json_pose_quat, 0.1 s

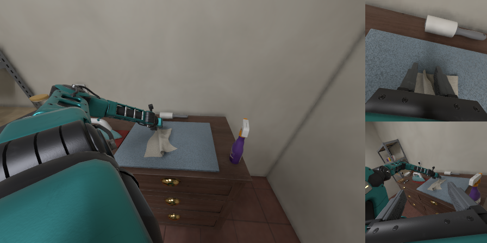R 346 -53 386, -5 99 -10, 99 4 -14, 94. L 404 663 58, 48 51 -72, 73 -68 0, 38. Camera 98 67 532, 54 62 -56, 75 -66 0
{"right": {"position": [0.346, -0.053, 0.386], "rotation": [0.517, -0.547, -0.501, -0.426], "gripper": 0.094}, "left": {"position": [0.404, 0.663, 0.058], "rotation": [0.150, -0.849, -0.369, -0.346], "gripper": 0.038}}

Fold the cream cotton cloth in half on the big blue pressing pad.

{"left": {"position": [0.404, 0.640, 0.086], "rotation": [0.145, -0.854, -0.367, -0.340], "gripper": 0.047}}
